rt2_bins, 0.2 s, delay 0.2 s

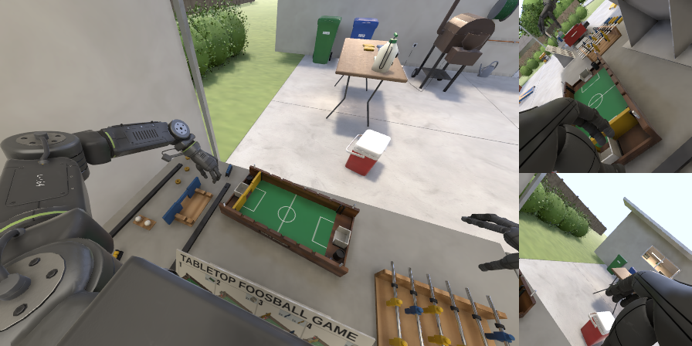R 428 -366 294, 39 14 -91, 86 31 41, 81, tips 13 -10 103, 18 89 104, 3 89 105, -11 90 102, -24 88 86. L 457 364 166, 0 -2 -100, 4 100 -2, 30, tips 12 -18 105, 20 -61 106, 5 -61 106, -9 -34 55, -18 -33 49. Base. Camera 125 29 680, 62 24 -75, 36 -93 0

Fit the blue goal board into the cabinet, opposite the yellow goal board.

0 128 128 128 128 128 128 0 128 128 128 128 128 128 128 128 128 128 128 128 128 128 128 116 154 114 129 128 130 159 128 128 128 128 128 128 128 128 128 128 128 128 128 128 128 128 128 128
